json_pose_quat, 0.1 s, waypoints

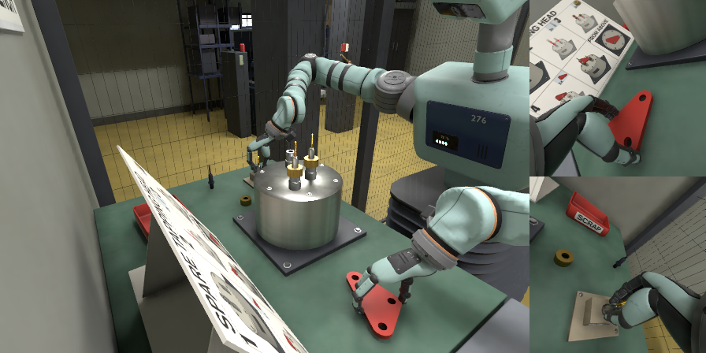R 507 -357 51, 0 0 -100, 87 -50 0, 7, tips 13 27 105, 18 50 105, 3 45 106. L 527 159 17, -1 -3 -100, -94 34 0, 64, tips 13 -3 105, 18 -79 105, 4 -79 106. Base. Camera 848 386 429, -39 -81 -44, -89 45 -3
{"right": {"position": [0.507, -0.357, 0.051], "rotation": [0.000, 0.866, 0.500, 0.000], "gripper": 0.007, "thumb": [0.013, 0.027, 0.105], "index": [0.018, 0.050, 0.105], "middle": [0.003, 0.045, 0.106]}, "left": {"position": [0.527, 0.159, 0.017], "rotation": [0.011, 0.573, -0.820, 0.009], "gripper": 0.064, "thumb": [0.013, -0.003, 0.105], "index": [0.018, -0.079, 0.105], "middle": [0.004, -0.079, 0.106]}, "base": [0.000, 0.000, 0.000]}

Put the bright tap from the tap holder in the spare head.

{"right": {"position": [0.507, -0.357, 0.052], "rotation": [-0.004, 0.864, 0.504, 0.000], "gripper": 0.000, "thumb": [0.014, 0.038, 0.103], "index": [0.018, 0.042, 0.104], "middle": [0.004, 0.045, 0.105]}, "left": {"position": [0.527, 0.160, 0.017], "rotation": [0.012, 0.573, -0.820, 0.010], "gripper": 0.048, "thumb": [0.014, -0.036, 0.100], "index": [0.018, -0.058, 0.105], "middle": [0.004, -0.068, 0.105]}}
